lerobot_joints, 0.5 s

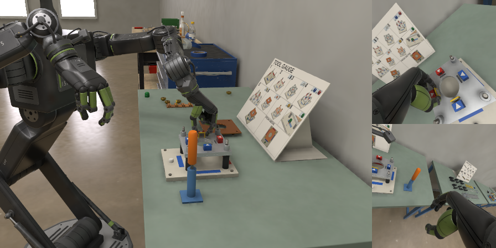R joints 94 76 -64 121 78 -91 47, 430 -331 245, 0 0 -100, 100 -8 0, 41, tips 15 19 124, 24 75 125, 6 75 126, -10 40 66, -21 39 60. L joints 100 6 -105 71 74 -82 97, 584 11 97, -11 -7 -99, -86 -50 12, 10, tips 15 -29 124, 16 -65 125, 7 -44 69, -10 -41 62, -21 -39 56. Torso joints 392. Base. Camera 883 -916 517, -33 87 -37, 93 36 2
{"right_j1.pos": 93.6, "right_j2.pos": 75.7, "right_j3.pos": -64.0, "right_j4.pos": 121.1, "right_j5.pos": 77.7, "right_j6.pos": -90.6, "right_j7.pos": 47.4, "right_grip.pos": 42, "right_thumb_x.pos": 14.8, "right_thumb_y.pos": 18.8, "right_thumb_z.pos": 124.4, "right_index_x.pos": 23.9, "right_index_y.pos": 74.7, "right_index_z.pos": 125.3, "right_middle_x.pos": 6.4, "right_middle_y.pos": 74.5, "right_middle_z.pos": 125.6, "right_ring_x.pos": -9.8, "right_ring_y.pos": 40.4, "right_ring_z.pos": 65.8, "right_little_x.pos": -21.1, "right_little_y.pos": 38.6, "right_little_z.pos": 59.6, "left_j1.pos": 100.1, "left_j2.pos": 6.3, "left_j3.pos": -105.3, "left_j4.pos": 71.3, "left_j5.pos": 74.1, "left_j6.pos": -82.4, "left_j7.pos": 97.4, "left_grip.pos": 11, "left_thumb_x.pos": 15.4, "left_thumb_y.pos": -29.0, "left_thumb_z.pos": 123.8, "left_index_x.pos": 15.6, "left_index_y.pos": -64.7, "left_index_z.pos": 125.2, "left_middle_x.pos": 6.6, "left_middle_y.pos": -43.8, "left_middle_z.pos": 69.3, "left_ring_x.pos": -9.5, "left_ring_y.pos": -40.8, "left_ring_z.pos": 62.3, "left_little_x.pos": -21.4, "left_little_y.pos": -39.4, "left_little_z.pos": 56.1, "t1.pos": 392.4, "forward.pos": 0.0, "left.pos": 0.0, "turn_left.pos": 0.0}

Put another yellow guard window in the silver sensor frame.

{"right_j1.pos": 93.6, "right_j2.pos": 75.7, "right_j3.pos": -64.0, "right_j4.pos": 121.1, "right_j5.pos": 77.7, "right_j6.pos": -90.6, "right_j7.pos": 47.4, "right_grip.pos": 43, "right_thumb_x.pos": 14.8, "right_thumb_y.pos": 18.9, "right_thumb_z.pos": 124.4, "right_index_x.pos": 23.8, "right_index_y.pos": 75.0, "right_index_z.pos": 125.3, "right_middle_x.pos": 5.9, "right_middle_y.pos": 75.3, "right_middle_z.pos": 125.7, "right_ring_x.pos": -9.9, "right_ring_y.pos": 40.4, "right_ring_z.pos": 65.7, "right_little_x.pos": -20.8, "right_little_y.pos": 38.6, "right_little_z.pos": 59.5, "left_j1.pos": 99.9, "left_j2.pos": 6.2, "left_j3.pos": -105.4, "left_j4.pos": 71.2, "left_j5.pos": 74.0, "left_j6.pos": -82.3, "left_j7.pos": 97.5, "left_grip.pos": 0, "left_thumb_x.pos": 15.7, "left_thumb_y.pos": -31.8, "left_thumb_z.pos": 123.3, "left_index_x.pos": 15.9, "left_index_y.pos": -61.5, "left_index_z.pos": 124.5, "left_middle_x.pos": 6.6, "left_middle_y.pos": -43.8, "left_middle_z.pos": 69.1, "left_ring_x.pos": -9.6, "left_ring_y.pos": -41.0, "left_ring_z.pos": 62.3, "left_little_x.pos": -21.2, "left_little_y.pos": -39.4, "left_little_z.pos": 55.9, "t1.pos": 392.4, "forward.pos": 0.1, "left.pos": 0.0, "turn_left.pos": 0.0}
